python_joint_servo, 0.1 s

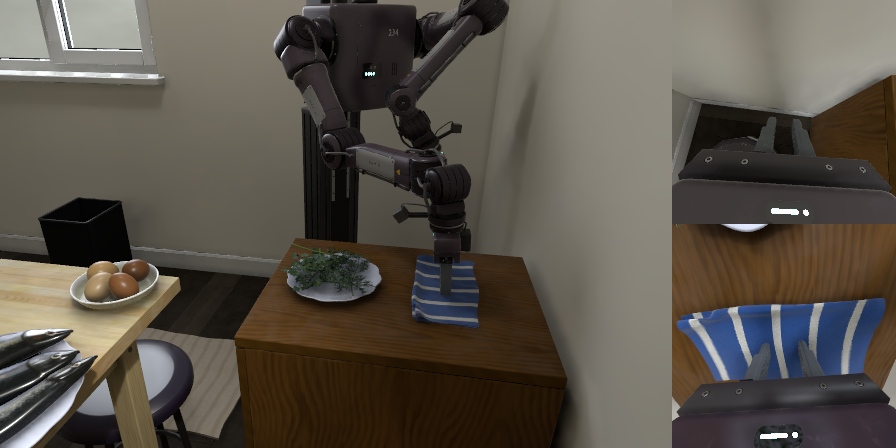R joints 35 -2 0 61 19 -93 117, 630 -222 705, 6 5 -100, -71 71 0, 39. L joints 108 -15 -130 113 -76 -4 -100, 363 80 761, 35 42 -83, 74 -67 -2, 23. Torso joints 632. Camera 1173 -858 1192, -75 52 -41, 56 83 0
right.servo_j([0.612, -0.038, 0.000, 1.065, 0.334, -1.619, 2.042])
right.gripper.move(0.039)
left.servo_j([1.882, -0.255, -2.267, 1.976, -1.329, -0.077, -1.737])
left.gripper.move(0.023)
torso.move(0.632)

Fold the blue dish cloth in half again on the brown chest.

right.servo_j([0.614, -0.039, 0.003, 1.052, 0.333, -1.610, 2.042])
right.gripper.move(0.029)
left.servo_j([1.882, -0.254, -2.268, 1.974, -1.329, -0.076, -1.739])
